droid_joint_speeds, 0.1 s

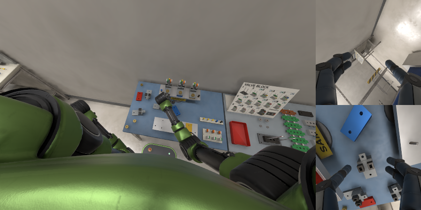R joints -37 11 82 -32 -68 -126, 510 32 110, -1 -1 -100, -98 21 0, 81, tips 0 -49 146, 12 50 147, -12 47 147. L joints 55 -16 141 -28 -105 -30, 241 569 334, 35 74 -58, -76 -13 -64, 79, tips 0 49 146, 12 -47 147, -12 -47 147. Torso joints 833. Base. Camera 93 13 958, 43 8 -90, 19 -98 0

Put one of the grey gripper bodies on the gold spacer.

[-0.01, 0.17, -0.51, 0.05, 0.44, -0.13, 0.38, 0.000, -0.036, 0.000, 0.000, 0.015, 0.000, 0.000, 0.038, 0.000, 0.01, -0.01, 0.01, 0.00, 0.00, 0.00, 0.37, 0.000, 0.000, 0.000, 0.000, 0.000, 0.000, 0.000, 0.000, 0.000, 0.000, 0.000, 0.000, 0.00]
